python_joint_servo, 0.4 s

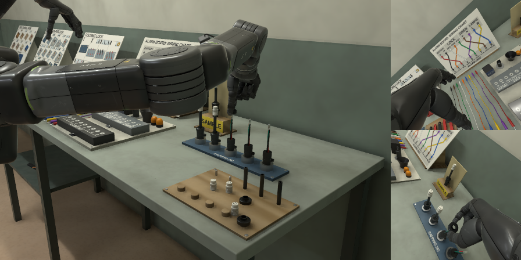R joints 113 59 -95 80 111 -63 -10, 588 -310 942, -10 14 -99, 85 53 -1, 12, tips 15 26 124, 16 62 125, 7 45 63, -10 42 56, -22 41 51. L joints 115 71 -58 108 87 -103 35, 439 361 1104, 0 0 -100, -100 0 0, 96, tips 15 12 123, 21 -106 124, 4 -106 125, -13 -107 122, -28 -104 102. Torso joints 180. Base. Camera -113 -926 1197, 64 70 -32, 74 -68 0
right.servo_j([1.969, 1.033, -1.651, 1.401, 1.940, -1.106, -0.175])
right.gripper.move(0.012)
right.move_thumb(0.015, 0.026, 0.124)
right.move_index(0.016, 0.062, 0.125)
right.move_middle(0.007, 0.045, 0.063)
right.move_ring(-0.010, 0.042, 0.056)
right.move_little(-0.022, 0.041, 0.051)
left.servo_j([2.008, 1.244, -1.007, 1.892, 1.521, -1.804, 0.608])
left.gripper.move(0.096)
left.move_thumb(0.015, 0.012, 0.123)
left.move_index(0.021, -0.106, 0.124)
left.move_middle(0.004, -0.106, 0.125)
left.move_ring(-0.013, -0.107, 0.122)
left.move_little(-0.028, -0.104, 0.102)
torso.move(0.180)
base.move(0.000, 0.000, 0.000)

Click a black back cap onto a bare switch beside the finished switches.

right.servo_j([1.921, 1.038, -1.654, 1.410, 1.930, -1.069, -0.183])
right.gripper.move(0.000)
right.move_thumb(0.016, 0.037, 0.122)
right.move_index(0.017, 0.051, 0.122)
right.move_ring(-0.011, 0.042, 0.056)
right.move_little(-0.021, 0.041, 0.051)
